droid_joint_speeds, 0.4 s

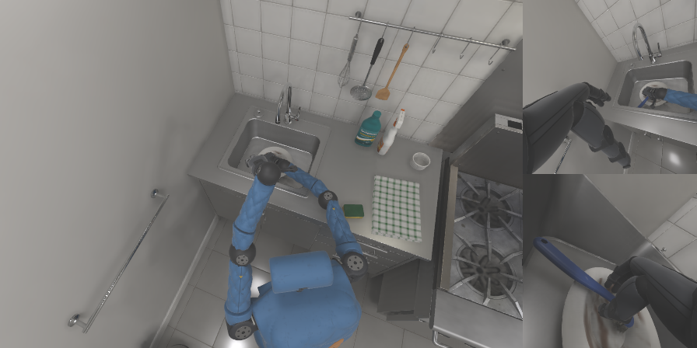R joints 96 18 -94 42 71 -33 22, 840 -188 57, 23 0 -97, 95 23 23, 32, tips 17 22 123, 26 71 125, 6 71 124, -15 71 121. L joints 155 -14 -76 25 -93 108 -140, 525 -34 577, 0 0 -100, -100 0 0, 96, tips 17 13 122, 29 -106 123, 6 -107 125, -18 -107 121. Torso joints 210. Camera 60 135 1491, 45 -16 -88, -39 -92 -4

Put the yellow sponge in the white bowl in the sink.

[0.04, 0.02, 0.01, 0.05, -0.01, -0.05, 0.02, 0.66, -0.001, -0.004, 0.000, 0.000, 0.004, 0.000, 0.000, 0.004, 0.000, 0.000, 0.004, 0.000, 0.00, 0.00, 0.00, 0.00, 0.00, 0.00, 0.00, 0.00, 0.000, 0.000, 0.000, 0.000, 0.000, 0.000, 0.000, 0.000, 0.000, 0.000, 0.000, 0.000, 0.000]
